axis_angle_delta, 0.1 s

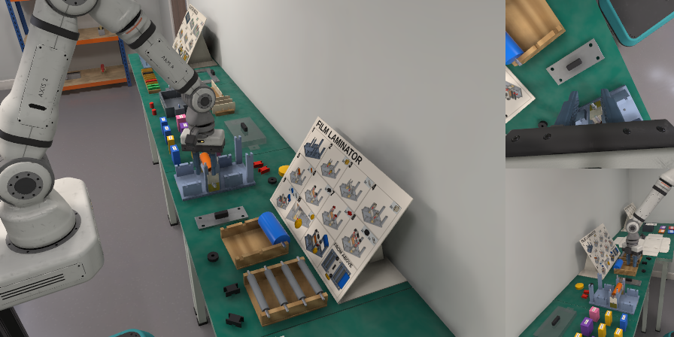R 487 48 156, 0 1 -100, -85 52 0, 34. Base. Camera 205 -889 789, 35 76 -55, 90 -43 -3

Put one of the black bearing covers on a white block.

position: -1.0 -5.4 -1.3; rotation: -0.04 0.04 -1.00 11.8
base: 0.0 0.0 0.0
